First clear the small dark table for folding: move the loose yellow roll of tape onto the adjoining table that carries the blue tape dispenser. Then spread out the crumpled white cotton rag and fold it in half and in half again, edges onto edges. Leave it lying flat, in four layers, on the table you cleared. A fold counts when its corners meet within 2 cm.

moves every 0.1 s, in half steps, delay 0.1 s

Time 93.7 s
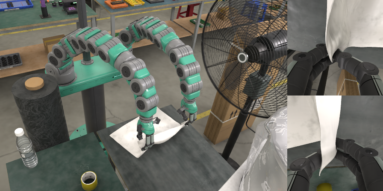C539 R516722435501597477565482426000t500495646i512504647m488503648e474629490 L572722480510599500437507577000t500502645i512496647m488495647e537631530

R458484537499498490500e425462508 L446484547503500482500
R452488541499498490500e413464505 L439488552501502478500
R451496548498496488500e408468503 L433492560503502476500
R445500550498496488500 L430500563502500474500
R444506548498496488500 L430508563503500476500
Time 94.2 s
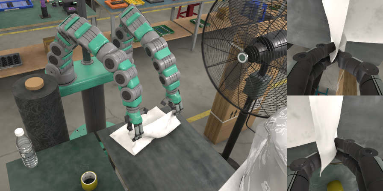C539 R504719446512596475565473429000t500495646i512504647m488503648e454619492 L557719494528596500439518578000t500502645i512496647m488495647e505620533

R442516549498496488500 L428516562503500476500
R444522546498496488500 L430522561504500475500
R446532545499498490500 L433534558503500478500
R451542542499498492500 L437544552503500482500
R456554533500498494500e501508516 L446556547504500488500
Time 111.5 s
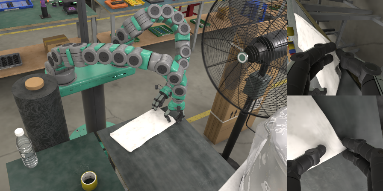C539 R559741498498600500598502519025t500476645i512519646m488519646e503651514 L535743525448557437537582544000t500507646i512494647m488490648e571655610

R491504499i500496500
R491504499i500495500m500495500
R491506499i500496500m500495500
R491506499i500495500
R489506499i500495500m500493499
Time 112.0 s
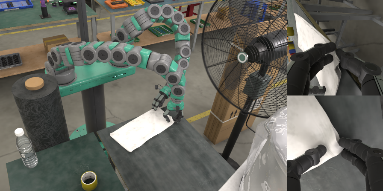C539 R558741498499600500598501519021t500477645i512513646m488518647e502649515 L535743525448557437537582544000t500507646i512494647m488490648e571655610

R489506499i500495500
R491506499i500495500
R494504500i500495500m500494500
Ri500499500m500495500
R496506499i500499499m500495500
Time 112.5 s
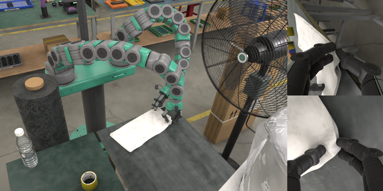C539 R556740498499600500598501519017t500476645i512509647m488511647e501647515 L535743525448557437537582544000t500507646i512494647m488490648e571655610

Rm500494500
Rm500494500
R498506501m500494500
Rm500498499
Rt500506499i500495498m500495497
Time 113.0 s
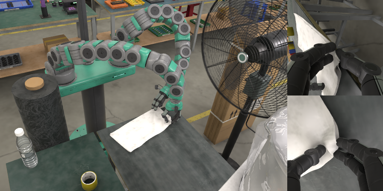C539 R556741498499600500598501519014t500476645i512509647m488505647e500647515 L535743525448557437537582544000t500507646i512494647m488490648e571655610

Rt500512496i500491496m500491495
Rt500515495i500488495m500489495
hold
Rt500509497
Ri500493498m500492497
Rt500510497
R500498500i500493497 L500500500
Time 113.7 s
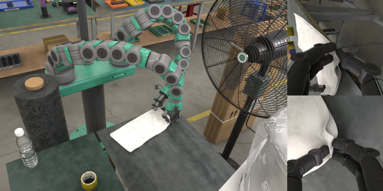C539 R556741498499600500598501519001t500483643i512502644m488499645e501648515 L535743525448557437537582544000t500507646i512494647m488490648e571655610

Ri500493497m500491496 L500496500
R500496500t500511496
R500492500i500492497 L500492500
R498482501 L498484501
R495474497 L495474497501500497500
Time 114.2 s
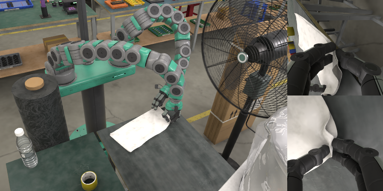C539 R556740498499600500598501519000t500483644i512501645m488499645e500647515 L535741525448558437537582544000t500507646i512494647m488491648e571654610

R491464492 L491464490504502492500
R487462487501498497500 L485460486506502487500
R485462486503498497500m500490495 L482460485507502483500
R487470487 L484470489508502485500
R493486492 L491484492504502492500
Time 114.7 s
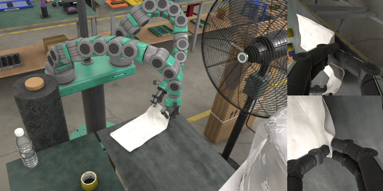C539 R553731495500600501598500520000t500483644i512501645m488499645e497640514 L532733522454566440545575547000t500505645i512499645m488493647e566641606

hold
hold
R500500500
R494494496503500497500 L494494496501500497500
R484482482508500491500 L480482484506498492500
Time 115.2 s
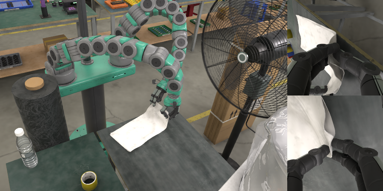C539 R553730495500600501598500520000t500483644i512501645m488499645e496639514 L531731522454567441547574548000t500505645i512499645m488493647e563637604

R470470466514500485500 L465470470512498485500
R455458454518498479500 L450460458516496478500
R444456445523498475500 L439454449519496475500
R442462439524498471500t500512496 L433460444520496472500
R439470438526498470500 L432470440520498470500
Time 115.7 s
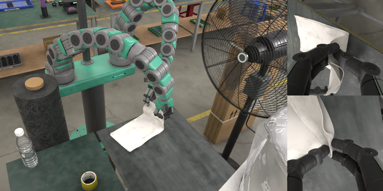C539 R544722486514598514597483519000t500483644i512501645m488499645e484627504 L522724513466579449556561557000t500505645i512499645m488493647e546619588

R435482437527496472500 L427478440520498470500
R434490433525496473500i500492496 L427484438519498468500e303446382
R434498435522498476500m500489495 L426490436519500468500e298470392
R434506435518498479500 L426500434520500470500e309496405
R437514437514498485500 L427510438518498473500e326520419
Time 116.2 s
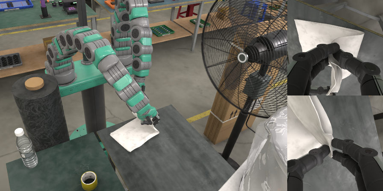C539 R526717468539584537588454514000t500484644i512501645m488500646e462625481 L502718496493594466569529567000t500505645i512499645m488493647e500602558

R438524439511498488500i500491496 L429520439517498473500e343538428
R441534442506498494500t500512495 L432534442517500473500e360556435
R444546445 L438544445515500476500e379570441
R453558454500500500500 L447560454513498481500
R463566464 L459566465510498486500
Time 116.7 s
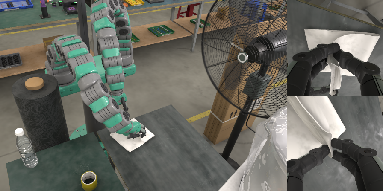C539 R511726453544579543584447512000t500483644i512501645m488500646e447634464 L485726481516597481572502570000t500505645i512499645m488493647e460613539

R477560474 L473558477507500489500
R489542485 L488544489506500494500
R497520492 L498522494
hold
hold
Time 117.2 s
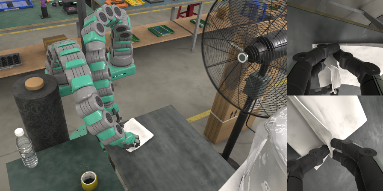C539 R506737449544578544584446511000t500483644i512500645m488500646e444643458 L479737476523596486571493570000t500505645i512499645m488493647e449628531

hold
L500500500500500500500
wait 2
R504500499
hold
Lm500515493
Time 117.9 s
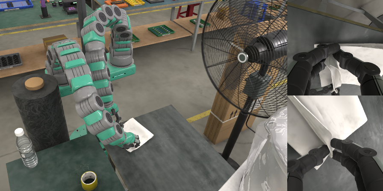C539 R506737449544578544584447512000t500483644i512500645m488500646e444643458 L478737476524596486572493569000t500505645i512500645m488493647e448628531

R506498498t500510496i500497497m500494496 L508500504t500491495i500502498m500510495
R508496499t500503499i500509500m500507499 L510502505t500503499i500491501m500499498
R510494499t500497501i500518501m500518500 L510502505t500514500i500483502m500489499
R511492501t500495501i500519502m500520500 L508500504t500517501i500483502m500488499
R509494501i500514502m500516501 Lt500515501i500487501m500488500
R507494502t500497501i500506501m500507501 Lt500506500m500494500
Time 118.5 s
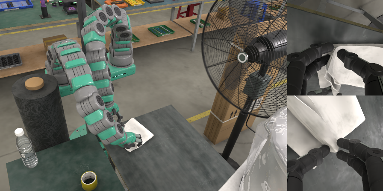C539 R507736449544579543584447512015t500482645i512514646m488513646e445643458 L479737476523596486572493570012t500515645i512487646m488485646e449628531

R498496494 L498500494
R487498487 L491500486
R475500475 L480500473
R466498467 L472500465
R460496461 L465496459
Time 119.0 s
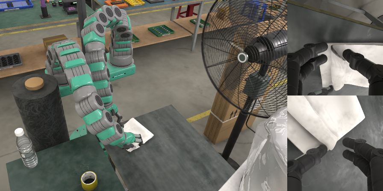C539 R505735446544579543584447512024t500479646i512520647m488520647e444643457 L477737474524596486571492570024t500521645i512480646m488480646e448629530

R457490459 L466488461
R461472464 L475468470
R467448469 L484446484
R468426475 L494428500
R463416478 L501418508
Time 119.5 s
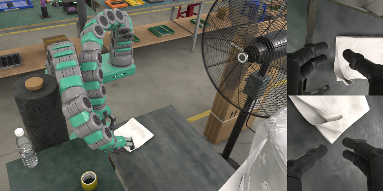C539 R495729437544579543584447512024t500478646i512520647m488520647e436641453 L470731466524596486571492570024t500521645i512480646m488480646e448629528

R448422490494500506500 L514428525
R429436500486500515500 L530450539
R418444506482500521500 L541464548
R410446509482500521500 L544468551
R408446509484500520500 L544468551
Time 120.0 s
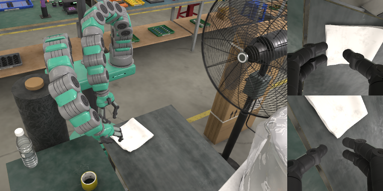C539 R480711434538586536588455516024t500479646i512520647m488520647e427623459 L475715473523596486571493570024t500521645i512480646m488480646e449616536

R410448507484500520500 L544466551
R418454506483500518500 L540468546
R427458507485500518500 L537476542
R443468506488500515500 L529478530
R455474504491500511500 L521482525
